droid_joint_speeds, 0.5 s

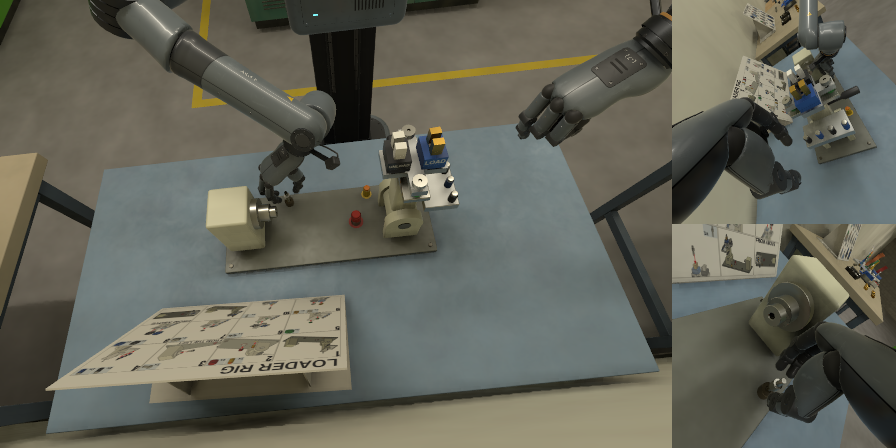R joints 97 58 -106 106 -106 90 -39, 491 -193 73, 0 0 -100, 31 -95 0, 30, tips 17 23 123, 26 70 125, 6 70 125, -13 40 66. L joints 73 73 -40 88 118 -88 -37, 590 243 343, 0 0 -100, -26 97 0, 19, tips 16 -22 124, 26 -71 125, 6 -44 75, -13 -40 66. Torso joints 559. Base. Camera 882 -75 752, -40 -1 -92, 10 99 -5

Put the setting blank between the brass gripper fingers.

[-0.04, -0.03, -0.01, -0.03, -0.03, -0.03, 0.02, 0.68, 0.000, 0.000, 0.000, 0.000, 0.000, 0.000, 0.000, 0.000, 0.000, 0.000, 0.002, 0.002, 0.00, 0.00, 0.00, 0.00, 0.00, 0.00, 0.00, 0.80, 0.000, 0.000, 0.000, 0.000, 0.000, 0.000, 0.000, 0.000, 0.000, 0.000, 0.000, 0.000, 0.000, 0.000, 0.000, 0.000]
